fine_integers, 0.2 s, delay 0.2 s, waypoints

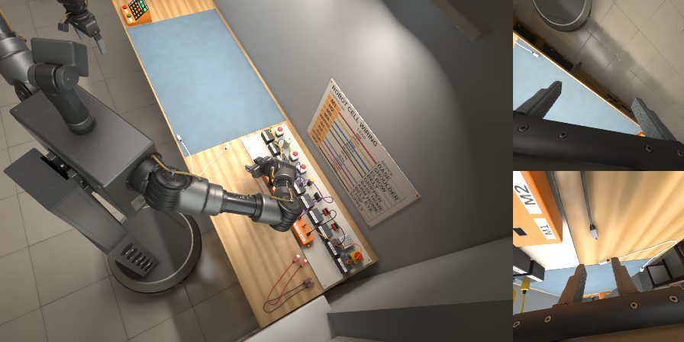R 508 -290 91, 16 64 -75, -97 24 -1, 40. L 368 435 442, 0 0 -100, 0 100 0, 110. Base. Camera -103 -585 1360, 42 18 -89, 59 -80 11
50768,-29008,9147,-15549,19710,5776,3985,36797,43526,44224,-18,31412,-5,11000,0,0,0

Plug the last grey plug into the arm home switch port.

50655,-29123,8280,-15472,19727,5841,3985,36804,43568,44284,-25,31411,0,11000,57,-11,-2
